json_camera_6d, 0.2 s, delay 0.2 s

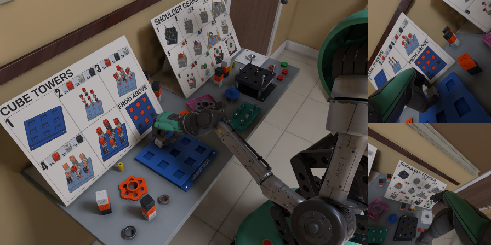R 241 -372 852, -1 70 71, -58 -58 57, 96, tips 15 -12 123, 21 106 124, 4 106 125, -13 107 122, -28 104 102. L -68 48 908, -35 65 68, 76 62 -20, 10, tips 15 -29 124, 15 -64 125, 6 -45 62, -10 -42 56, -22 -42 51. Camera 1519, 1 -70 -71
{"right": {"position": [0.241, -0.372, 0.852], "rotation": [-0.814, 0.404, -0.417, -0.580, -0.583, 0.568], "gripper": 0.096, "thumb": [0.015, -0.012, 0.123], "index": [0.021, 0.106, 0.124], "middle": [0.004, 0.106, 0.125], "ring": [-0.013, 0.107, 0.122], "little": [-0.028, 0.104, 0.102]}, "left": {"position": [-0.068, 0.048, 0.908], "rotation": [0.544, -0.445, 0.711, 0.761, 0.619, -0.195], "gripper": 0.010, "thumb": [0.015, -0.029, 0.124], "index": [0.015, -0.064, 0.125], "middle": [0.006, -0.045, 0.062], "ring": [-0.010, -0.042, 0.056], "little": [-0.022, -0.042, 0.051]}}

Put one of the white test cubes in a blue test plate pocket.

{"right": {"position": [0.242, -0.372, 0.852], "rotation": [-0.814, 0.404, -0.417, -0.580, -0.584, 0.568], "gripper": 0.096, "thumb": [0.015, -0.012, 0.123], "index": [0.021, 0.106, 0.124], "middle": [0.004, 0.106, 0.125], "ring": [-0.013, 0.107, 0.122], "little": [-0.028, 0.104, 0.102]}, "left": {"position": [-0.069, 0.053, 0.912], "rotation": [0.566, -0.524, 0.636, 0.800, 0.534, -0.272], "gripper": 0.000, "thumb": [0.016, -0.043, 0.120], "index": [0.017, -0.052, 0.121], "middle": [0.006, -0.045, 0.062], "ring": [-0.011, -0.042, 0.056], "little": [-0.022, -0.042, 0.050]}}
